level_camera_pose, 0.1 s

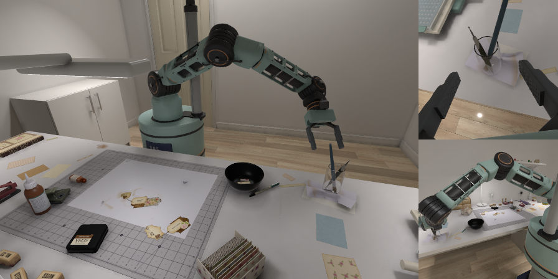R 384 355 649, 2 64 -77, -100 0 -2, 80. Camera 1231, -1 44 90, 100 3 0
R596589412502564423400500498080

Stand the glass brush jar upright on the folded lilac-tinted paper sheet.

done
